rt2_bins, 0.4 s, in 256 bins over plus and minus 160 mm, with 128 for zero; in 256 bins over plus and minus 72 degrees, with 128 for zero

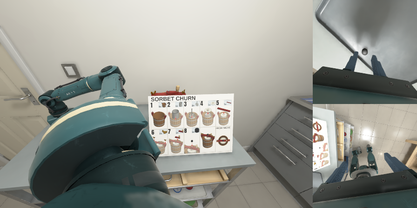R 337 -104 376, 0 0 -100, 0 -100 0, 110. L -158 650 61, 0 0 -100, 98 22 0, 40. Base. Head 62 35. Camera 71 78 513, 39 73 -57, 88 -47 0

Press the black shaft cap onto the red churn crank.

0 128 128 128 128 128 128 0 129 126 104 128 128 129 163 128 128 128 128 128
